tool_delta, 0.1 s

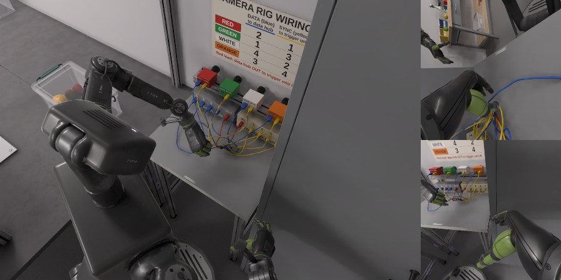R 100 949 313, -44 78 44, 71 0 70, 96, tips 15 -12 123, 21 106 124, 4 106 125, -13 107 122, -28 104 102. L -26 1030 692, 56 82 16, -7 -15 99, 12, tips 15 -28 124, 15 -65 126, 7 -44 74, -10 -40 66, -21 -39 59. Base. Camera 1085, -1 81 58, 100 1 0

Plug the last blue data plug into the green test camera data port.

R500500500 L500500500500500500493t500496500i500507500m500500500r500500500l500500499 B500500500
